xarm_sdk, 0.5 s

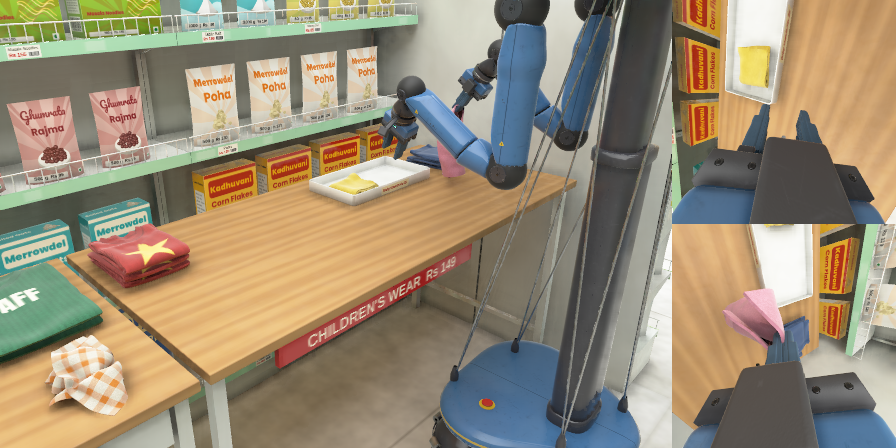R 454 -170 1078, 59 0 -81, 81 1 59, 3. L 453 172 1009, 46 -28 -84, -87 3 -49, 40. Base. Camera -518 1423 1454, 64 -66 -40, -72 -69 -1
right.set_servo_cartesian([454.1, -169.7, 1078.0, 143.9, 0.2, 90.5])
right.set_gripper_position(27)
left.set_servo_cartesian([453.3, 171.5, 1008.5, -150.0, -13.1, -99.6])
left.set_gripper_position(363)
base.move(0.0, 0.0, 0.0)

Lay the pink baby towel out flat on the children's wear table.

right.set_servo_cartesian([461.4, -125.5, 1088.0, 142.2, 0.0, 89.3])
right.set_gripper_position(0)
left.set_servo_cartesian([459.7, 150.8, 1015.0, -148.0, -14.5, -100.8])
base.move(0.0, -0.2, 0.0)
